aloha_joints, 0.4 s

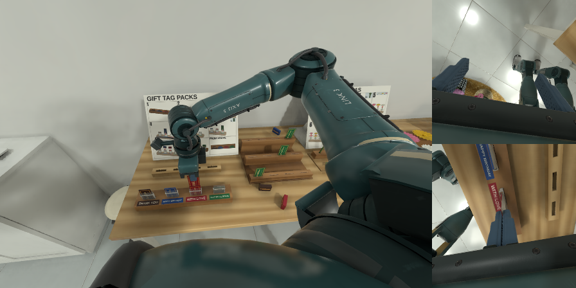R joints 104 34 -109 117 -86 75 14, 379 -104 142, 1 -1 -100, 92 -38 1, 0. L joints 84 84 -74 120 95 -99 36, 352 378 213, 0 0 -100, 0 -100 0, 110. Torso joints 376. Base. Head -28 42. Camera 103 -39 531, 65 -35 -67, -47 -88 0
[1.468, 1.473, -1.290, 2.093, 1.653, -1.728, 0.625, 1.00, 1.813, 0.589, -1.910, 2.048, -1.493, 1.304, 0.239, 0.00, 0.376, 0.000, 0.000, 0.000, -0.490, 0.734]

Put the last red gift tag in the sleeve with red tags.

[1.468, 1.473, -1.290, 2.093, 1.653, -1.728, 0.625, 1.00, 1.803, 0.587, -1.917, 2.047, -1.507, 1.296, 0.242, 0.00, 0.376, 0.000, 0.000, 0.000, -0.490, 0.734]
